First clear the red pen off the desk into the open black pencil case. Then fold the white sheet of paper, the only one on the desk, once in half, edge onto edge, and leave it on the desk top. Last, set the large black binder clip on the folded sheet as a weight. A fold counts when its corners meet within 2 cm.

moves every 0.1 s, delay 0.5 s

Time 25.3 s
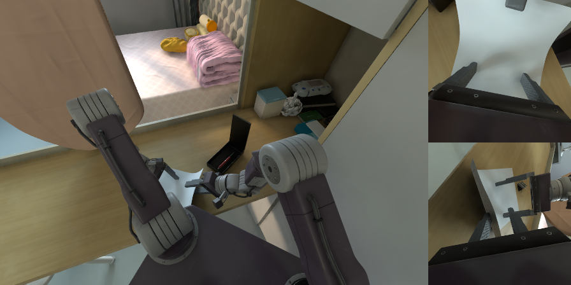C552 R472669330424561521441421517057e532568295 L450688334545589487472500404104e432567326

R507503513478518506500
R508504512477518506500
R509505512477519507500
R509506511477519507500
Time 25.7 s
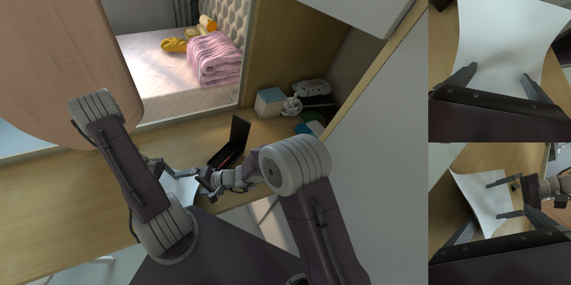C552 R469665332424561522444421526110e531565293 L451688334545588487472500404104e432567327

R510508509477519506500
R510508508478519506500
R510509506478519507500
R511509505477519507500
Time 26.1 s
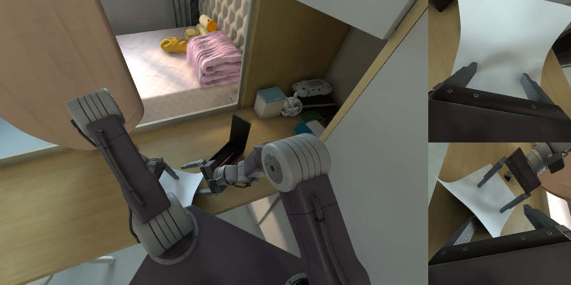C552 R472667337424561521462431562110e533568295 L451688334545588487472500404104e432567327

R511510503477519506500
R510511502477519506500
R509511501477518506500
R507511500476513507500
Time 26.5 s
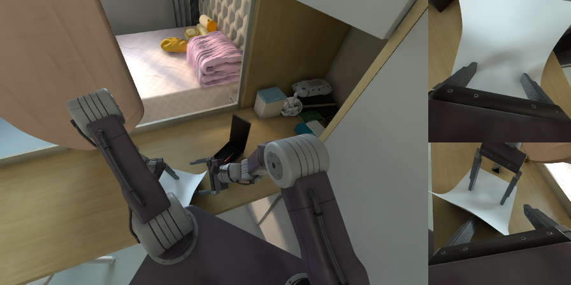C552 R476670341424561522489454588110e535571298 L450688334545588487472500404104e432567327

R505510497476508507500
R499507487481504505500
R493503476489501502500
R489498471499500498500
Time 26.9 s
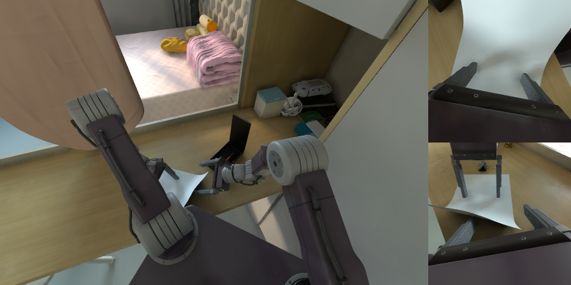C552 R481675342424562522520491597110e538576302 L450688334545588487472500404104e432567327

R488494472507500495500
R489491476512499492500
R493491482513499491500
R497493490508499494500
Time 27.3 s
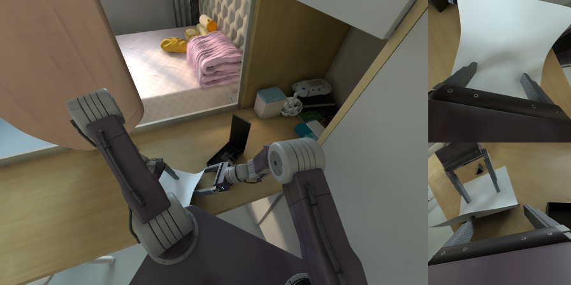C552 R481679339421560512527517595110e540580304 L450688334545589487472500404104e432567326

hold
hold
R500500500500500500500
hold
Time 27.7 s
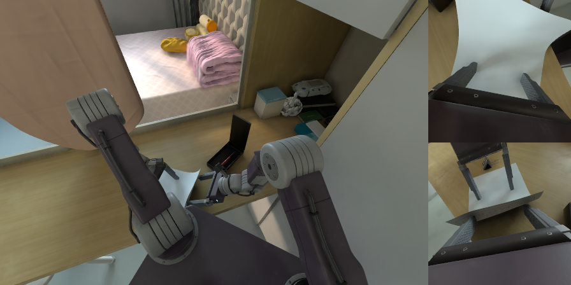C552 R476676329426565518528505596110e534573299 L450688334545588487472500404104e432567327

hold
hold
R510499497 L510502497
R520499494 L520502494
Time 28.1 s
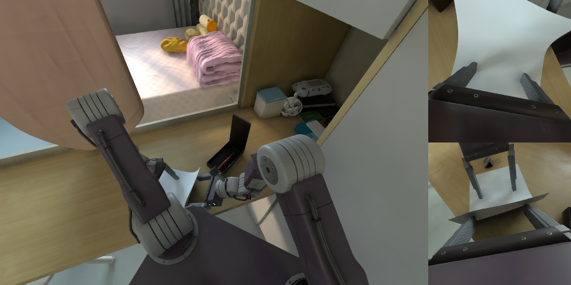C552 R476675327429567521528500596110e531569295 L450688334545588487472500404104e432567327

R526499492 L527502492
R527500492 L529502491
R527500492 L529502492
R527500492 L528502492
R524500493 L526502492
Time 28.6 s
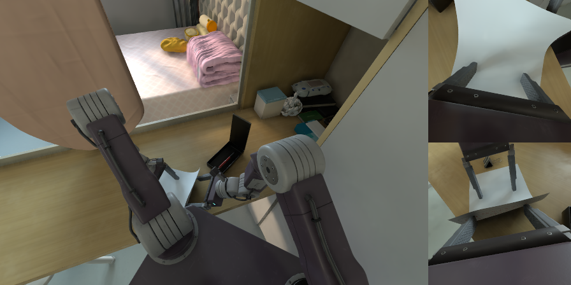C552 R477675327429567521528499596110e532569295 L452688334545588487472500404104e433567327

R521500494 L523502492
R513500496 L514502495
hold
R500500499 L502502499
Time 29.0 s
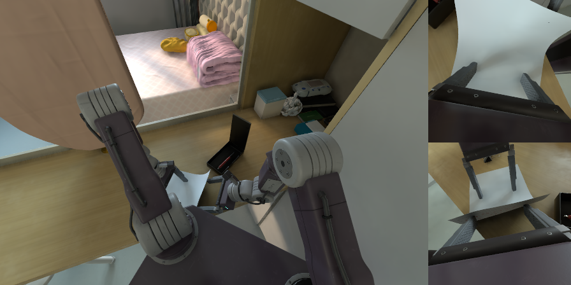C552 R488675324429567521528499596110e539567297 L462688331544589487472500404104e439565329

hold
hold
hold
hold
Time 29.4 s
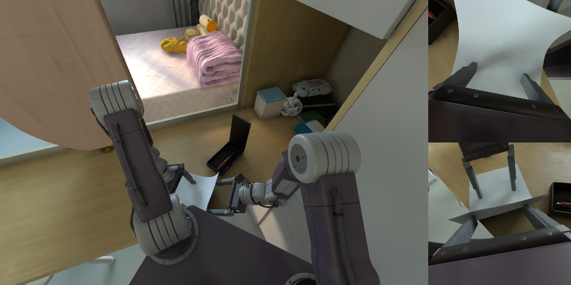C552 R496675322429567521528499596110e546567298 L470688328544589487472500404104e443564331

R501500500
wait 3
L498496500
L493490502
L480487506
L468490510500500499500
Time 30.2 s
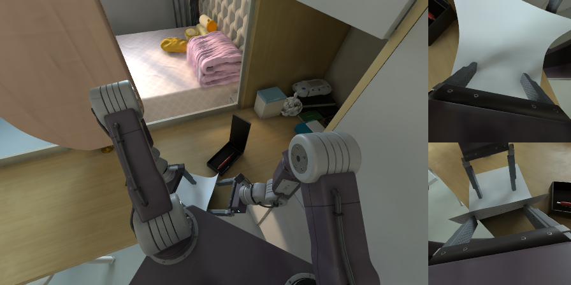C552 R496675322429567521528500596110e546567298 L471688328545589487472500404104e443564331

L458494513498499493500
L454498513496500487500
L457501511495500486500
L465504508496500489500
L480509504498500493500
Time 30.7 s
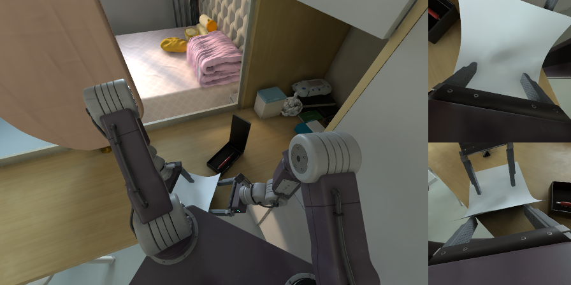C552 R496675321429567521528500596110e546567297 L467685329545588487472500404104e442562328

L493514501
L499511500
hold
hold
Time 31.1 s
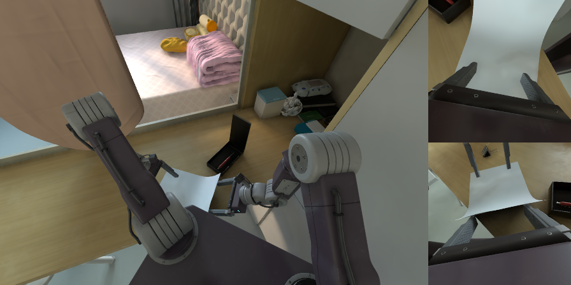C552 R496675321429567521528499596110e546567297 L449683335557580484473500404104e428571325

hold
hold
hold
hold
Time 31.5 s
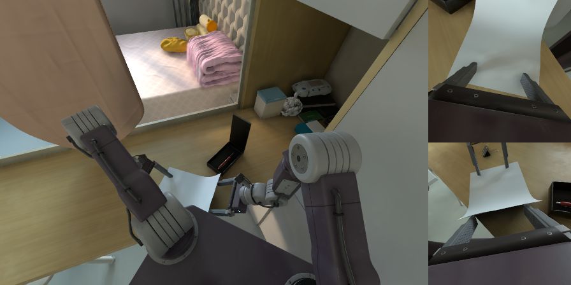C552 R496675321429567521528499596110e546567297 L443687336563576482473500404104e422579326

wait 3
L497495498500500501490
L493491494501500501490
L485491483501501501460
L478496474500502501460
L478500474500502501470
L484503480500502501500
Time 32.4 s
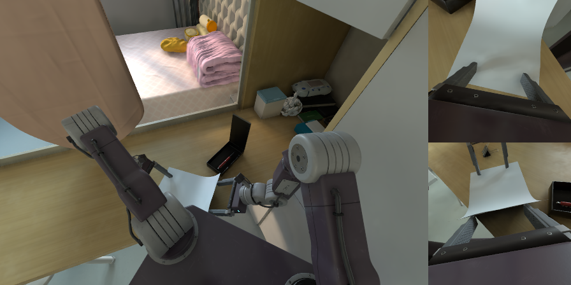C552 R496675322429567521528499596110e546567298 L443687336563576482473500404104e422579327

L492502490
hold
hold
hold
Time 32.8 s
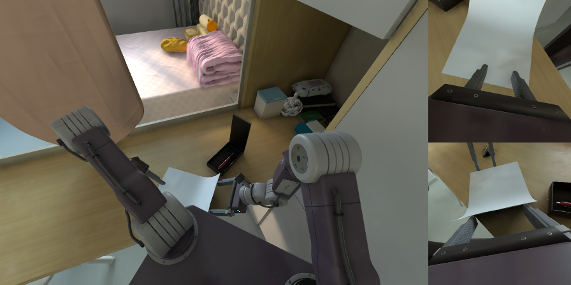C552 R496675321429567521528500596110e546567297 L437685330561577482472500404057e419577322

L500500499
L500501498
L500504498499500499500
L500504498
